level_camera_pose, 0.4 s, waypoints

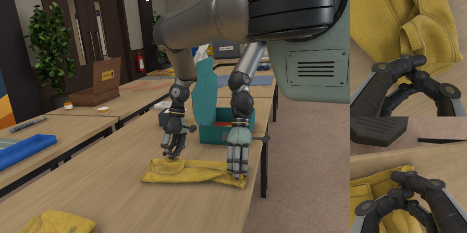R 160 442 756, -19 87 -46, -29 -50 -82, 0, tips 0 -3 139, 23 -14 139, 0 9 150, -23 -14 139. L -54 426 897, -22 96 -20, -70 -30 -65, 0, tips 0 4 142, 23 14 139, 0 -7 148, -23 14 139. Base. Camera 480, -3 30 96, 100 9 0
R540611439481587454471450418000t500500500i500500500m500500500r500500500 L486606474478596480430470435000t500500500i500500500m500500500r500500500 B500500500

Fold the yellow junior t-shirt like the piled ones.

R540613440480585452471448420000t500514491i500501500m500474488r500499499 L488609476476595478427468439000t500480486m500522490
